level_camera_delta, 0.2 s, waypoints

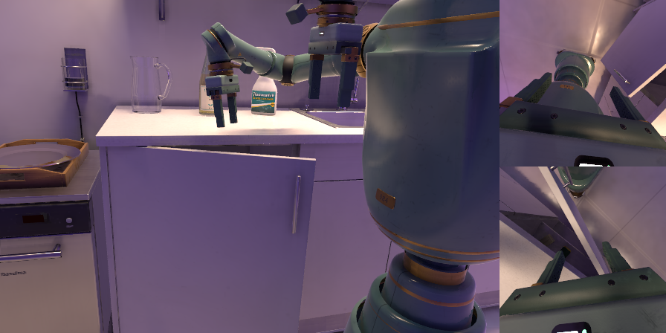R -54 165 967, 15 99 -6, -38 0 -93, 71. L 147 58 662, 0 100 0, -25 0 97, 110. Camera 1132, 1 29 96, 100 -5 0

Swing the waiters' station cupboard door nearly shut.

done
